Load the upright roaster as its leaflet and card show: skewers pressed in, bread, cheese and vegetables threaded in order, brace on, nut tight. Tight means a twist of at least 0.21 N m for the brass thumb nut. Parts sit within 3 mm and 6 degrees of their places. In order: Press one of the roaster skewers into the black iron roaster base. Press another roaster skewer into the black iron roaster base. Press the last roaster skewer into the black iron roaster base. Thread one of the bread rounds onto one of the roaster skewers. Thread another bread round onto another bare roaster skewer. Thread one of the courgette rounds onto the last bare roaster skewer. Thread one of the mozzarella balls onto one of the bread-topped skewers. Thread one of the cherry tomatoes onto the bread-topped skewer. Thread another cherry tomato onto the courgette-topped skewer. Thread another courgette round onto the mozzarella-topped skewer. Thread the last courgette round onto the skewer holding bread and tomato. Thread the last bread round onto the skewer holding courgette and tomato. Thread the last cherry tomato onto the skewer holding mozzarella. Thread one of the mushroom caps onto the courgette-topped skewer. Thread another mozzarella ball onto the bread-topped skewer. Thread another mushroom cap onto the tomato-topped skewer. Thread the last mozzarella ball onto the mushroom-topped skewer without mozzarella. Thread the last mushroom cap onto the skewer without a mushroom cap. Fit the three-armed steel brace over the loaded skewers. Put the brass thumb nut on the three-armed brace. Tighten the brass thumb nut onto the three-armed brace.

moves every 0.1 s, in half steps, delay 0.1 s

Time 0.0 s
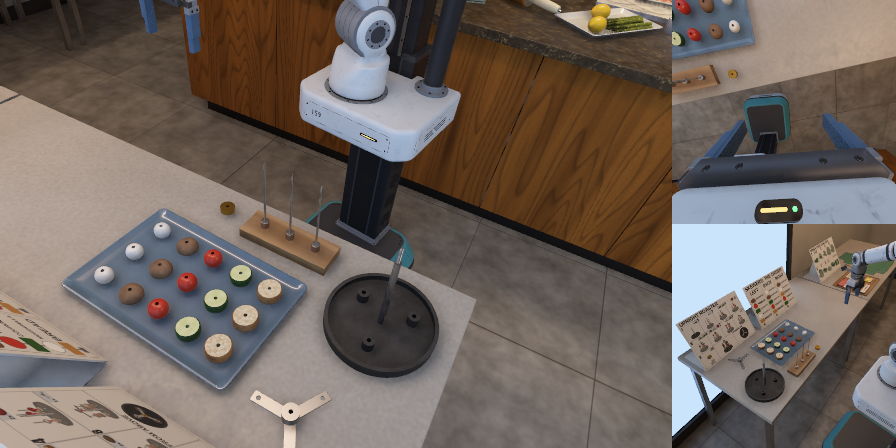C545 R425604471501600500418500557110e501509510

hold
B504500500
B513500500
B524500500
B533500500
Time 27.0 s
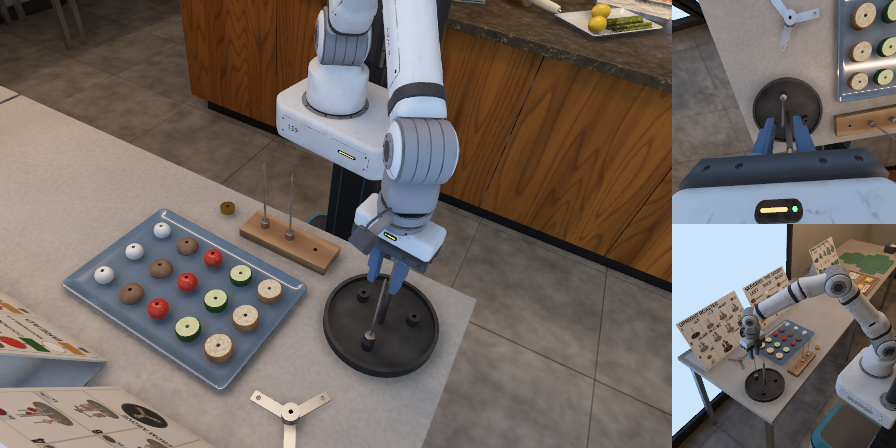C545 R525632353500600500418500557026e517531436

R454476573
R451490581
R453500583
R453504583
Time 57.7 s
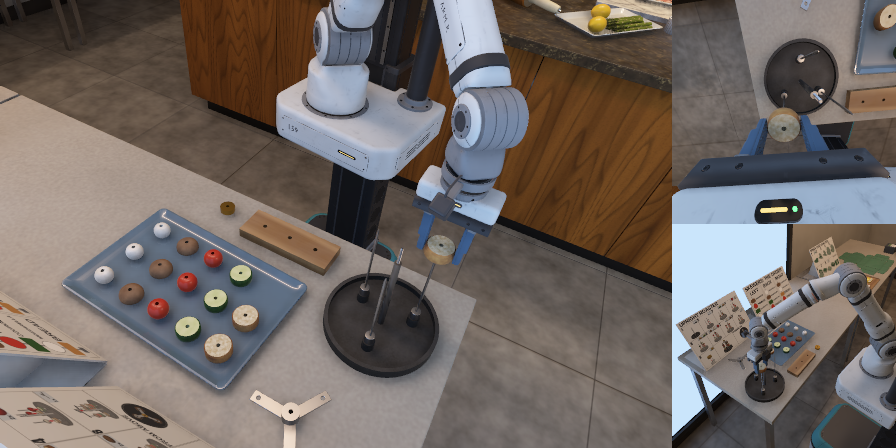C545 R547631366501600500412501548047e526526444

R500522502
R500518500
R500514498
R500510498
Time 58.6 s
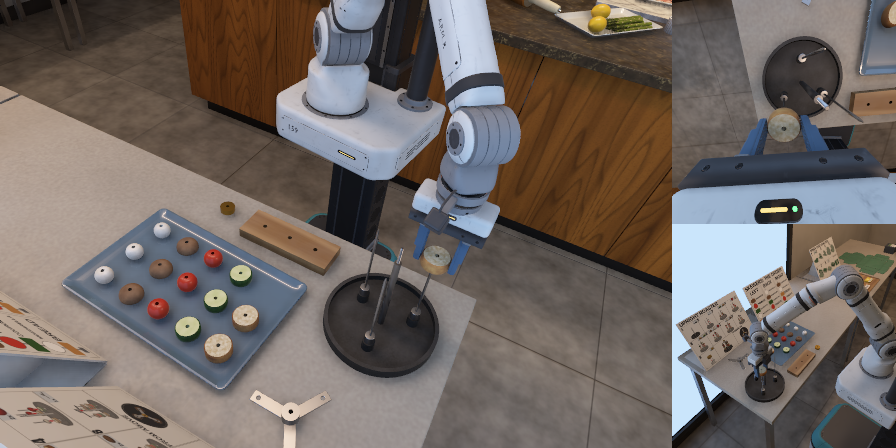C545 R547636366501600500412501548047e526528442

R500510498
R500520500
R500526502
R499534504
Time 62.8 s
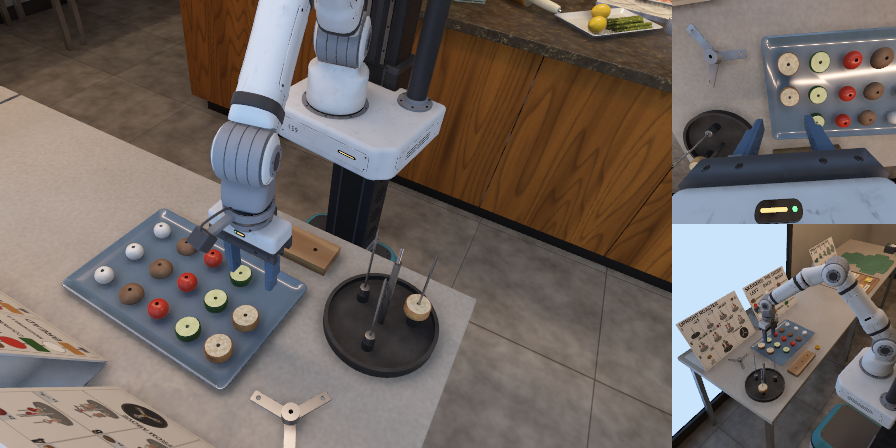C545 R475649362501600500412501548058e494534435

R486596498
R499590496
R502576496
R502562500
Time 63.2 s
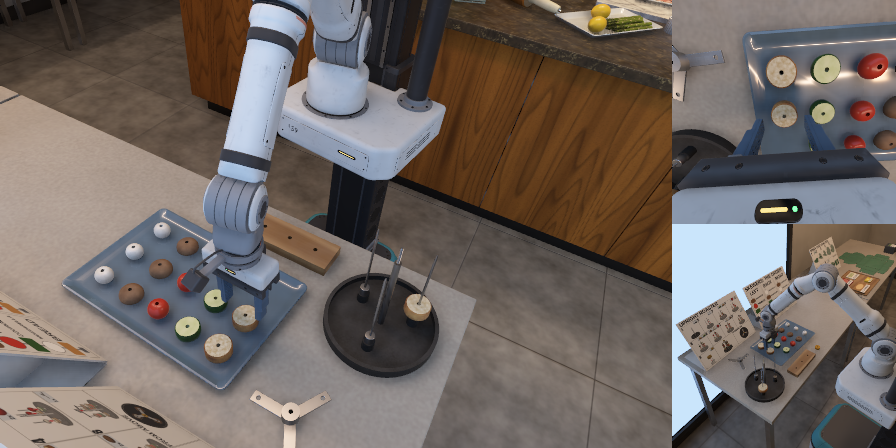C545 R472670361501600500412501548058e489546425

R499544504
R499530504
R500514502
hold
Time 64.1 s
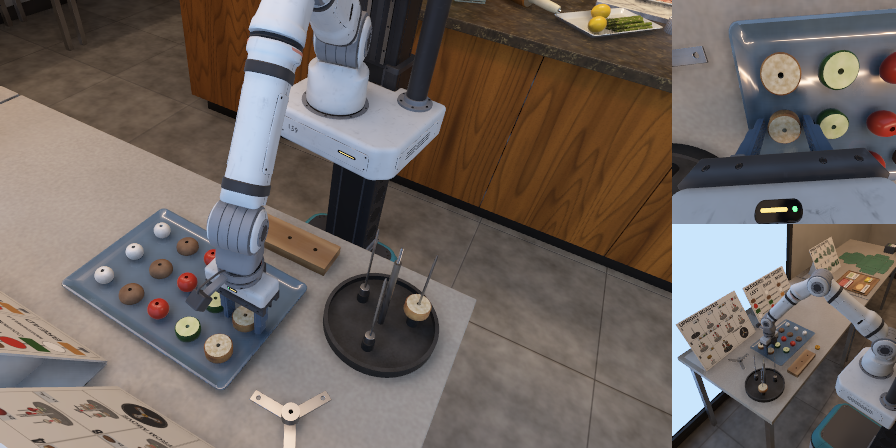C545 R472677361501600500412501548054e488550422

hold
R500498500500500500496
hold
R500498500500500500496
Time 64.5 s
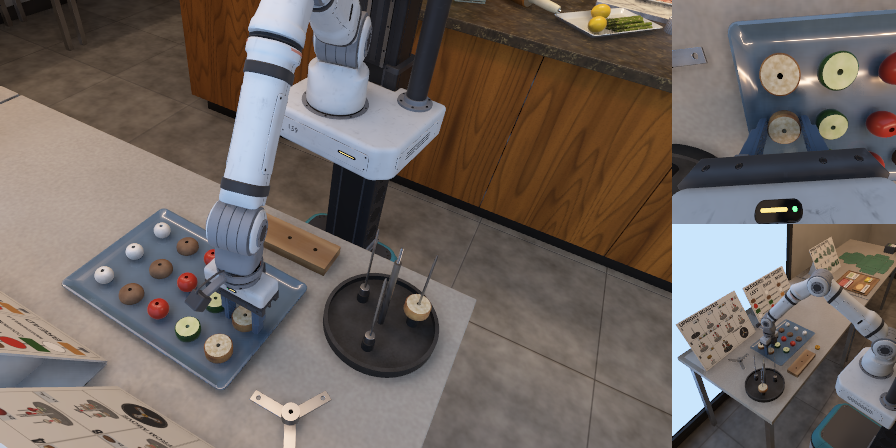C545 R472677361501600500412501548047e488550422

hold
R500500500
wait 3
R500490500
R500480500
R500468502
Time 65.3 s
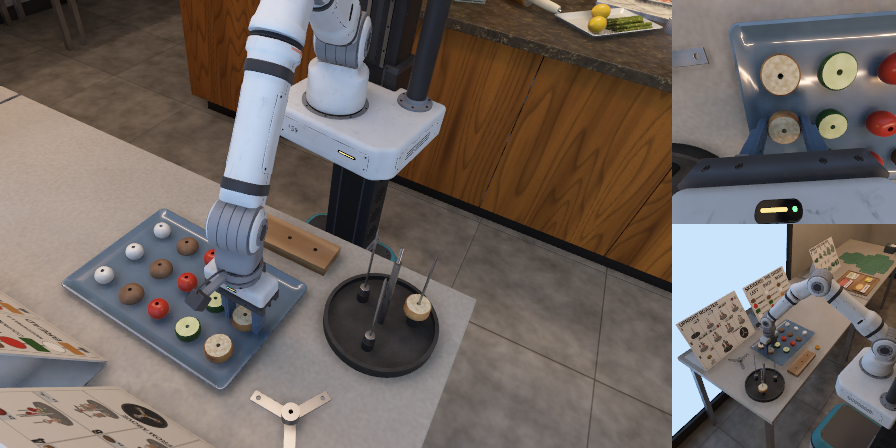C545 R472675361501600500412501548046e489549422

R499458504
R504442502
R510428501
R520416499
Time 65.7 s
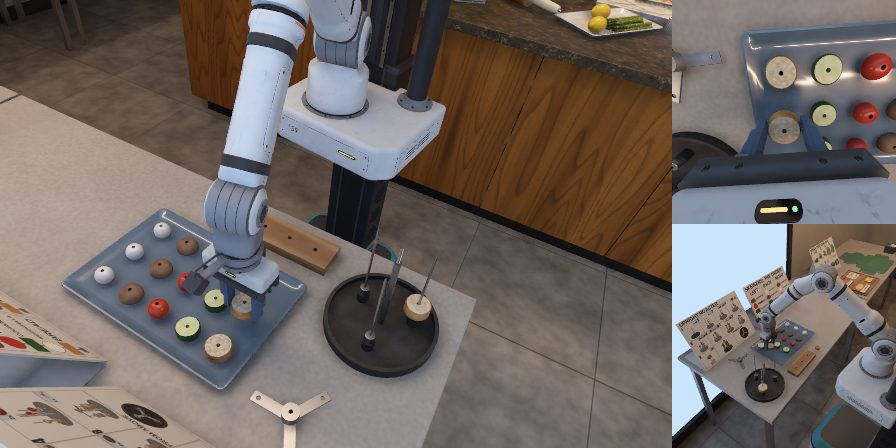C545 R473664361501600500412501548046e490542427

R529408498
R533404494
R537404495
R539406493
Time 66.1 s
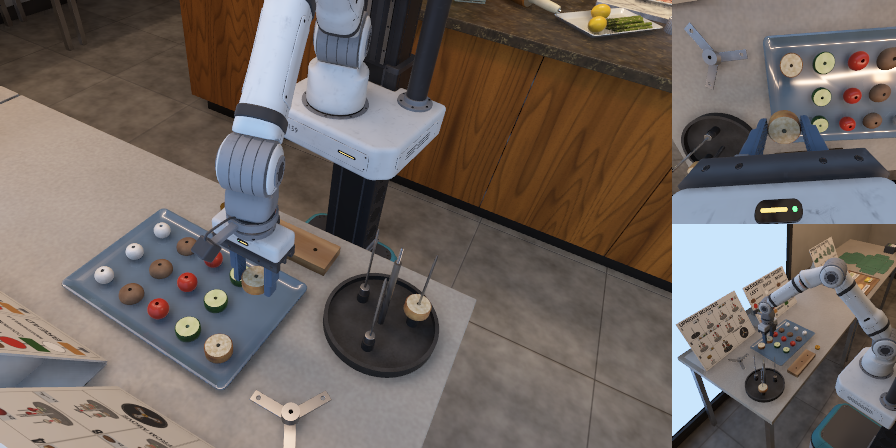C545 R479645360501600500412500548046e495533435

R541408491
R550414490
R562426492
R578452488
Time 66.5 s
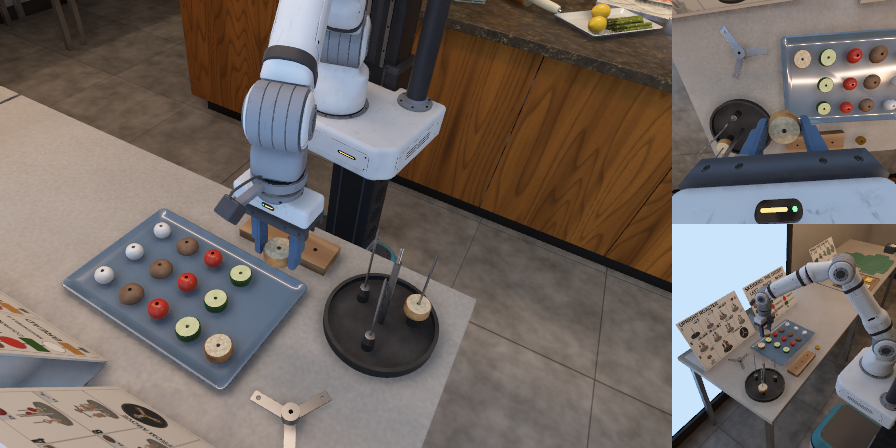C545 R490627359501600500412500548046e501527441

R593480484
R602500479
R603506479
R593508480
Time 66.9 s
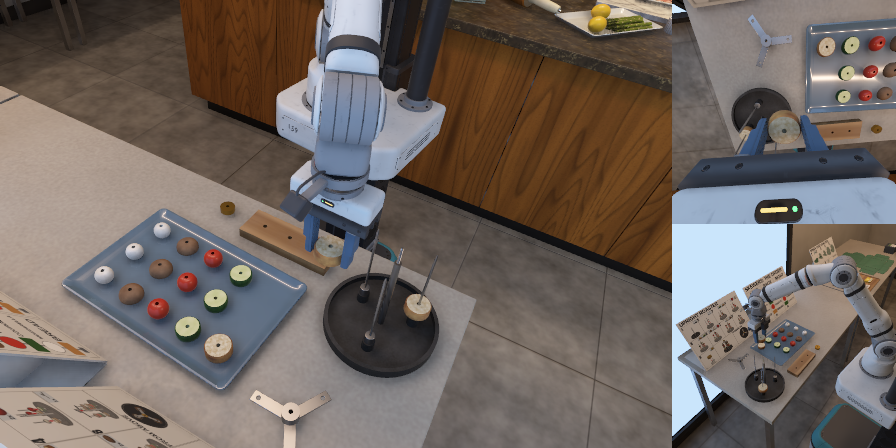C545 R510625355500600501412500548046e510528440

R579508482
R562510486
R548508488
R529512494
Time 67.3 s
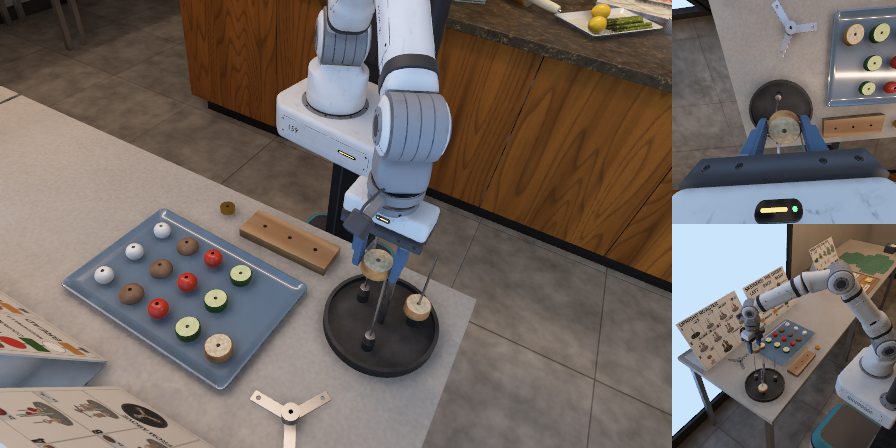C545 R522626352501600500412500548046e515530437

R515516496
hold
hold
hold
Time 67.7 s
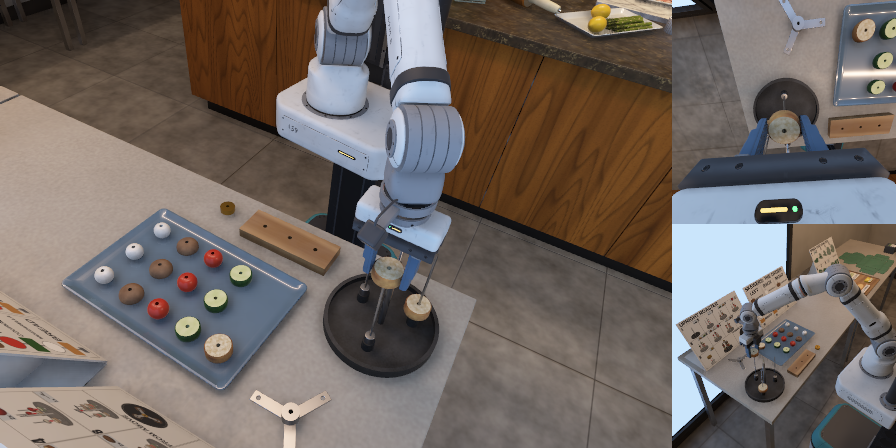C545 R525629352501600500412501548046e517532436

R500500500
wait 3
R500502500
R500504500
R500508502
R500510502
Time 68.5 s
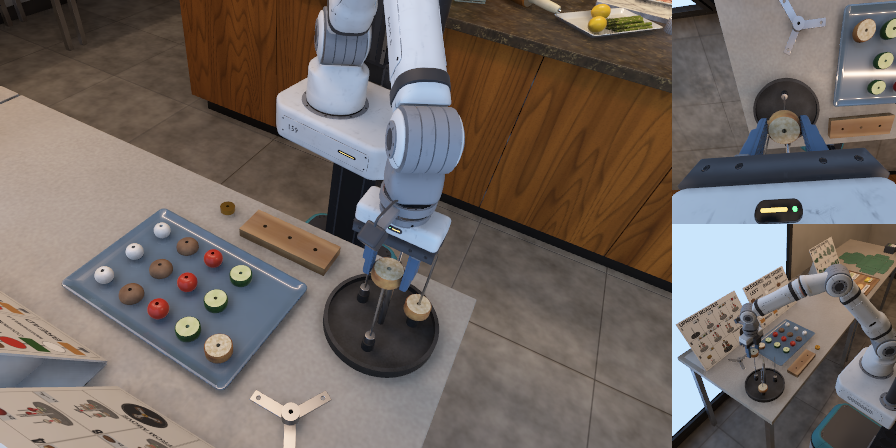C545 R525629351501600500412501548046e517532435

R500512500
R500514500
R500512500
R500508502
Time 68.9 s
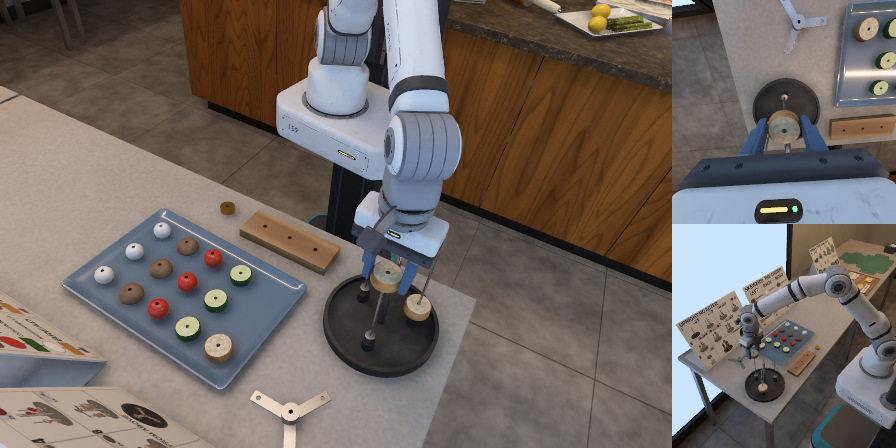C545 R525632351501600500412501548046e517533435

hold
hold
hold
R500502500
R500508500
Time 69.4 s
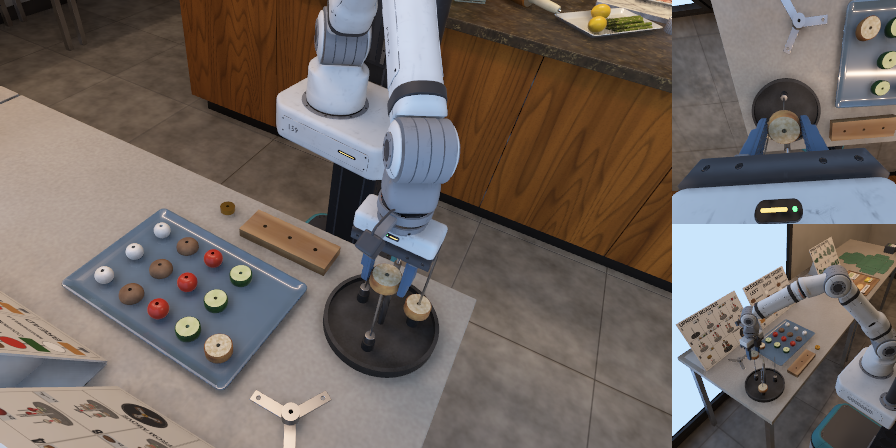C545 R525633352501600500412501548046e517533434

R500518500
R500526500
R500536500
R502542500
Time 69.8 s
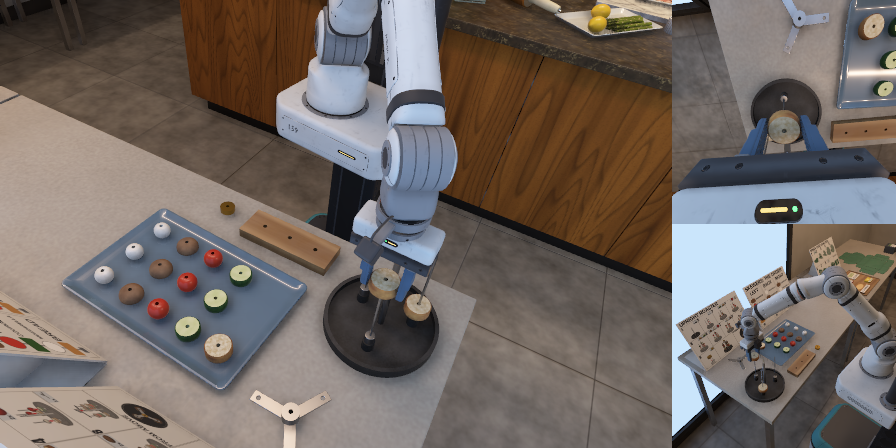C545 R525636352501600500412500548046e517534433

R502546502
R502544502
R502540502
R502534502
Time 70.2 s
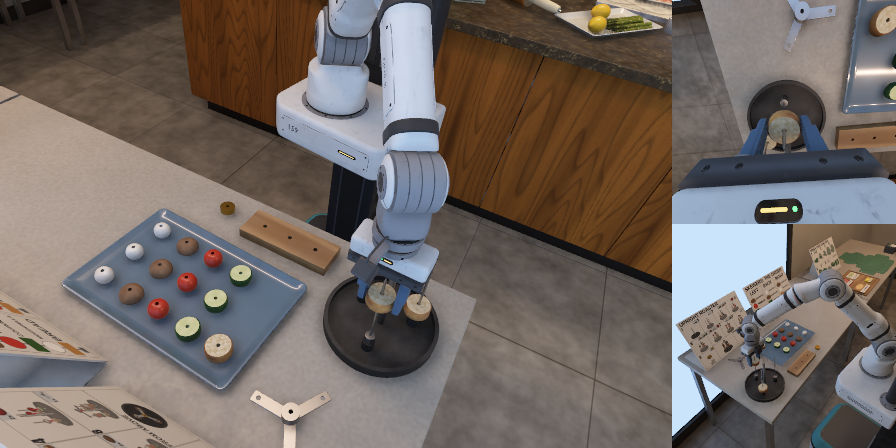C545 R526645352501600500412501548046e517537430

R502524502
R502516502
hold
hold
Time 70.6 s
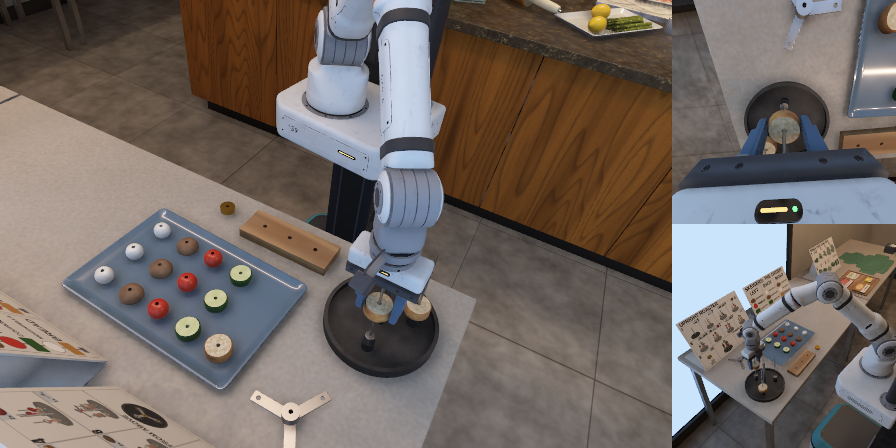C545 R526651352501600500412501548046e518539428

hold
R500500502500500500514
R500500502500500500512
hold
hold
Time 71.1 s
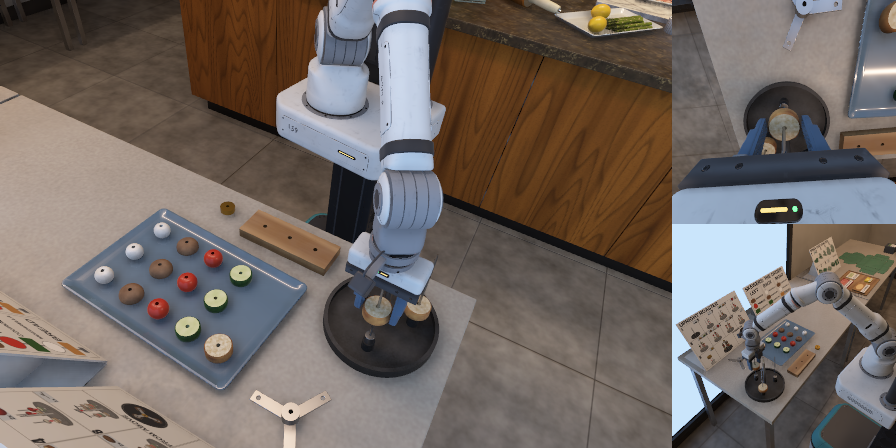C545 R526651352501600500412500548059e518539428

hold
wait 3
R500492500
R500484500
R500470500
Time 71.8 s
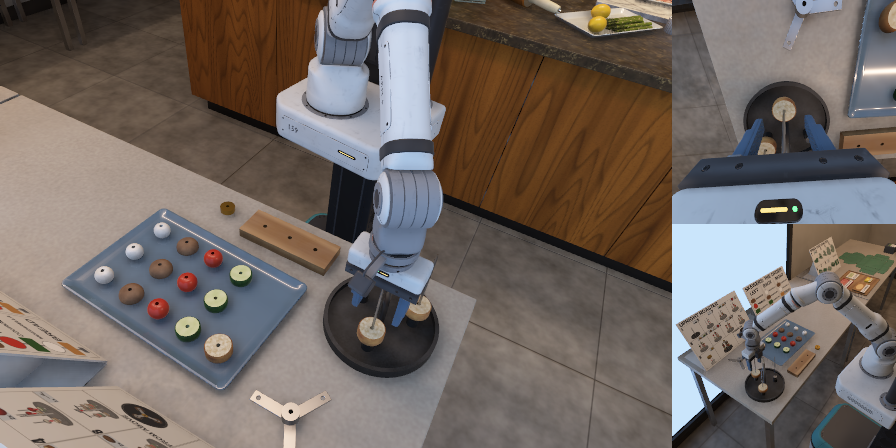C545 R526650352501600500412501548058e518539428

R500458500
R500442500
R500430498
R498416500
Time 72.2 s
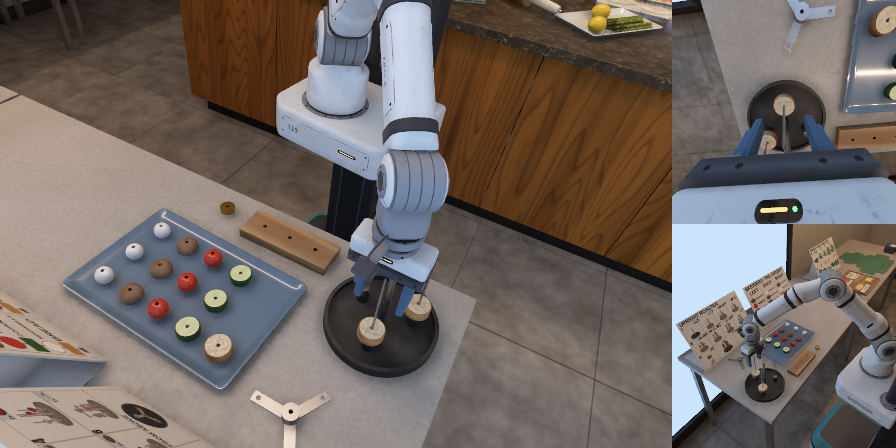C545 R525642352501600500412501548058e517536431

R489412505500500500496
R463434520
R437464536
R419488550502500500500
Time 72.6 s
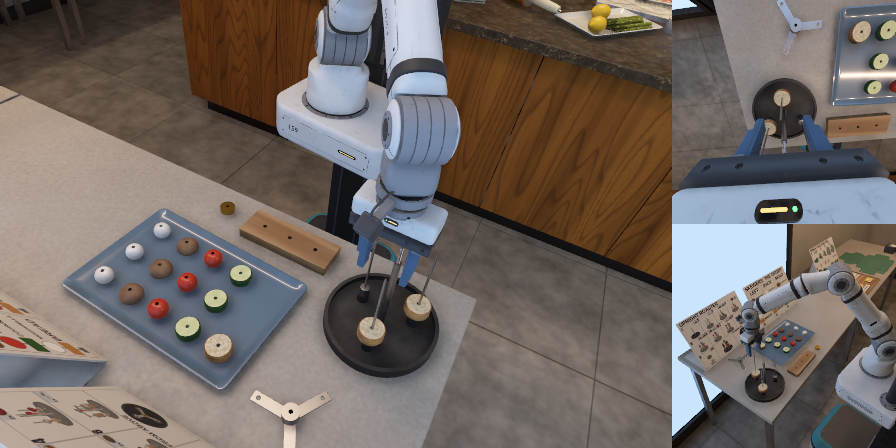C545 R523626353501600499412501548054e515529438

R415498554
R415504554
R417512552
R422528546
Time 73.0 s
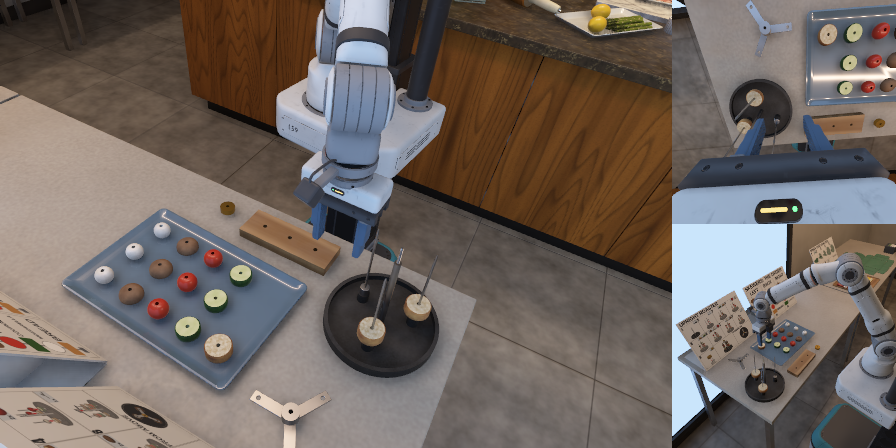C545 R503625365501600500412501548054e506522447

R426546541
R433560536
R441570535
R445574535
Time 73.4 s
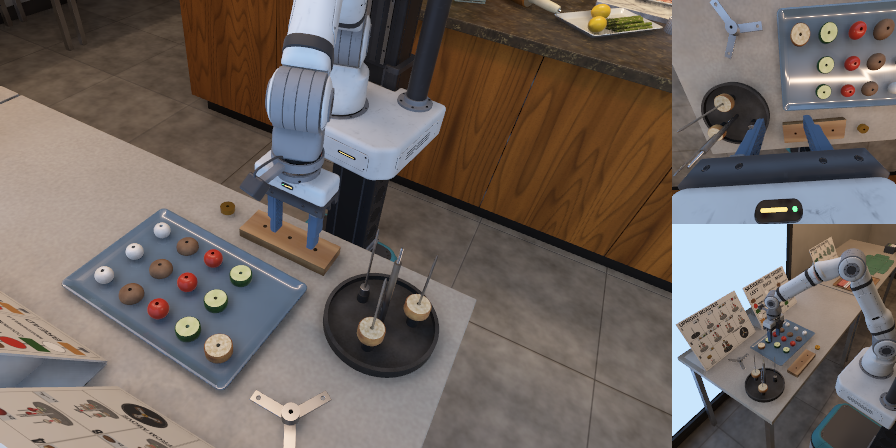C545 R490634372501600500412501548054e501523448

R445576535
R444576531
R444576529
R448574530
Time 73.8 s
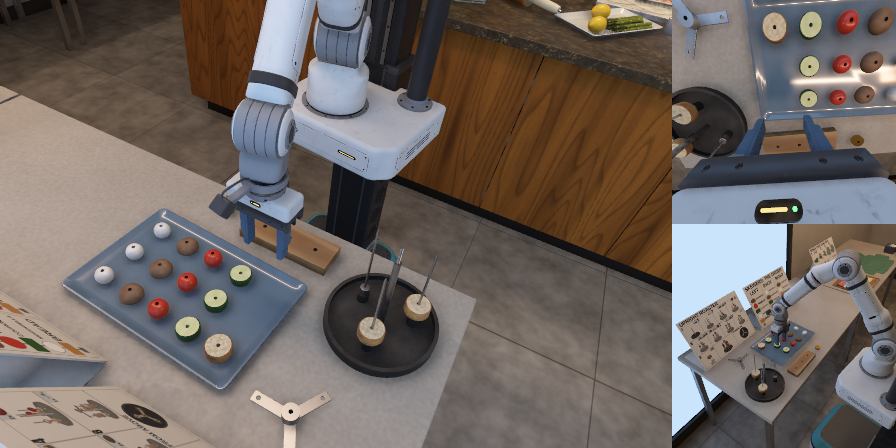C545 R478649379501600500412501548054e495526443

R452574530
R463572523
R474570511
R490560503
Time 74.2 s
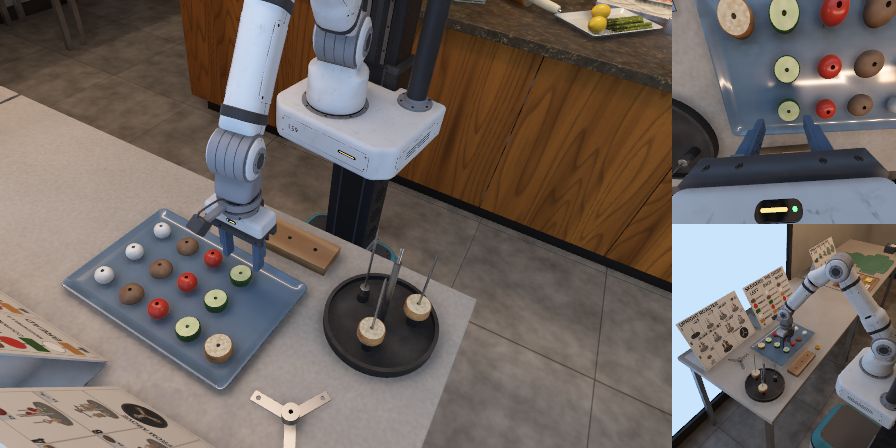C545 R468665384501600500412501548054e487533438

R498550502
R502534502
R502522502
hold
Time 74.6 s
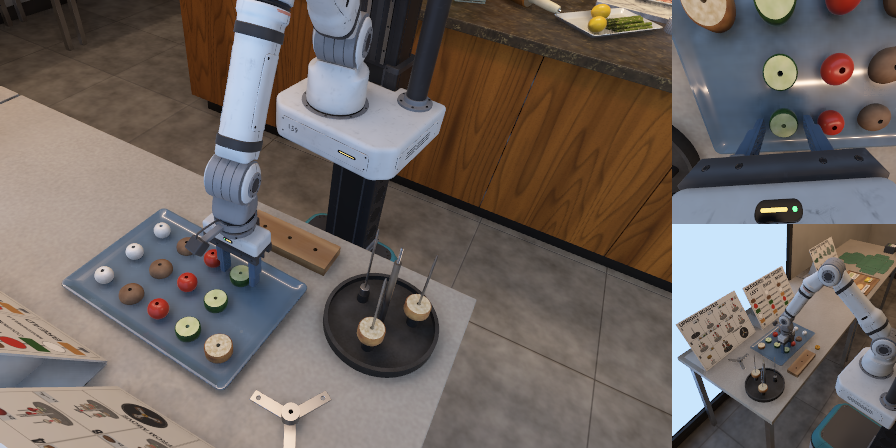C545 R467676385501600500412500548054e484540432

R500504500
hold
hold
R500498500
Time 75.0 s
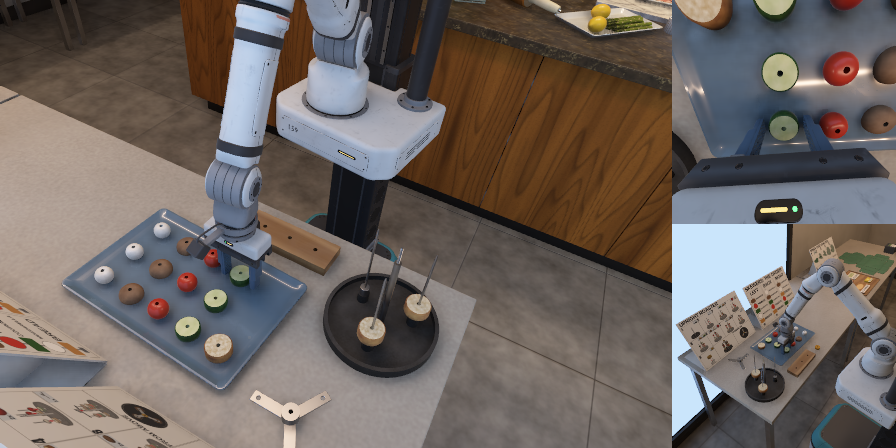C545 R467677385501600500412500548054e484540431

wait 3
R500500500500500500496
hold
hold
R500498500500500500496
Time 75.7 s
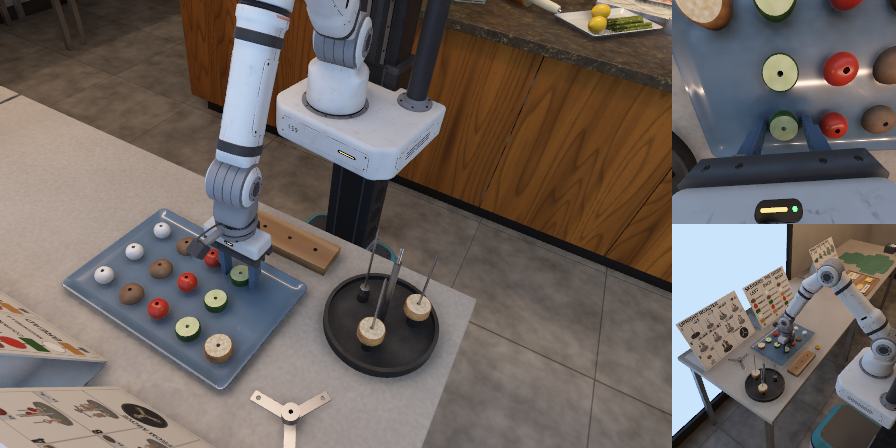C545 R467677385501600500412500548050e484540431

hold
R500500500500500500496
hold
R500500500500500500496
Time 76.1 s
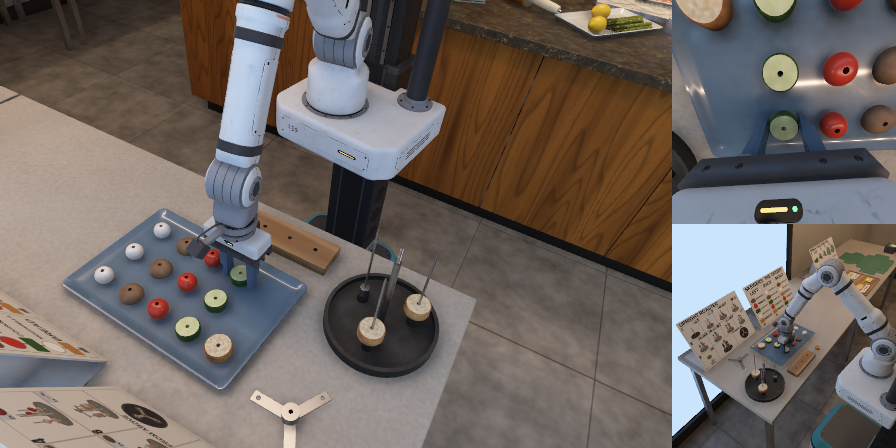C545 R467677385501600500412500548043e484540431

hold
hold
hold
R500500502500500500496
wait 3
R500492500
